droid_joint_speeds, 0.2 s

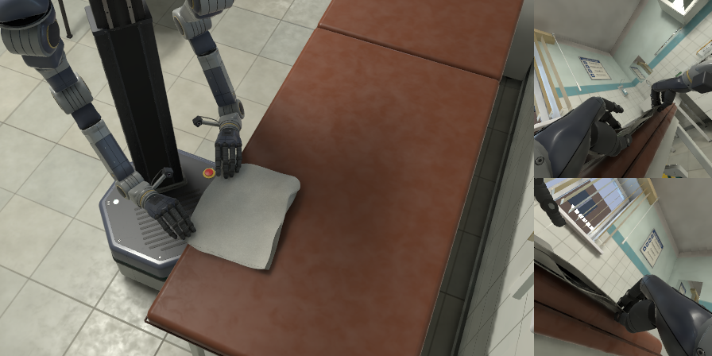R joints 27 -13 -40 51 -17 59 2, 406 8 707, 81 38 -45, 40 20 89, 3, tips 15 37 125, 21 55 127, 2 54 126, -13 50 123, -27 49 109. L joints 2 -35 9 65 -32 74 20, 263 150 709, 81 -32 -50, -46 19 -87, 27, tips 15 -36 125, 21 -101 126, 3 -54 127, -13 -54 123, -28 -53 110. Torso joints 576. Camera 1214 -85 2073, -53 21 -82, 36 93 0

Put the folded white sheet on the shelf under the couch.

[0.00, 0.00, 0.00, 0.00, 0.00, 0.00, 0.00, 1.00, 0.000, 0.000, 0.000, 0.000, 0.000, 0.000, 0.000, 0.000, 0.000, 0.000, 0.000, 0.000, 0.000, 0.000, 0.000, 0.00, 0.00, 0.00, 0.00, 0.00, 0.00, 0.00, 1.00, 0.015, -0.111, -0.064, 0.000, 0.070, 0.007, 0.005, 0.029, -0.018, 0.000, 0.000, 0.000, 0.005, -0.043, -0.001, 0.000]
